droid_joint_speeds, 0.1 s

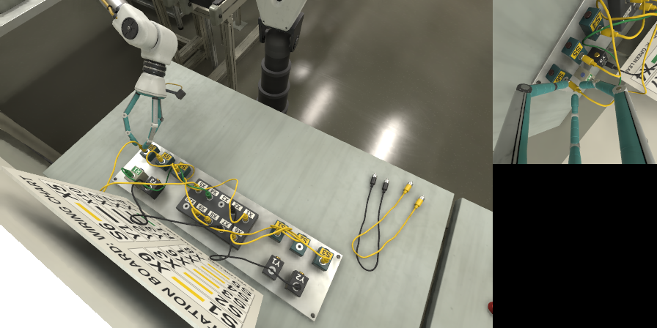R joints 94 61 -111 128 -152 60 -94, 571 -203 76, 75 7 -66, 66 2 75, 25, tips 0 -22 199, 15 9 199, -15 9 199. Torso joints 391. Base. Camera 772 259 688, -40 -22 -89, -45 89 -2

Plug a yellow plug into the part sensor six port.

[0.01, 0.00, 0.01, -0.01, 0.03, -0.01, -0.02, 0.86, 0.000, 0.000, 0.000, 0.000, 0.000, 0.000, 0.000, 0.000, 0.000, 0.000, 0.000, 0.000, 0.00]
